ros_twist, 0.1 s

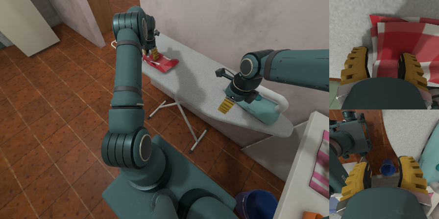R 431 31 1046, 0 0 -100, 100 0 0, 51. L 562 590 902, 0 0 -100, -1 -100 0, 56. Camera 60 43 1494, 37 31 -88, 65 -76 0

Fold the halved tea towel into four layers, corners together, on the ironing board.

right_twist: {linear: {x: 0.000, y: 0.000, z: 0.000}, angular: {x: 0.00, y: 0.00, z: 0.00}}
right_gripper: {position: 0.050}
left_twist: {linear: {x: -0.006, y: 0.096, z: -0.006}, angular: {x: 0.00, y: 0.00, z: 0.00}}
left_gripper: {position: 0.055}
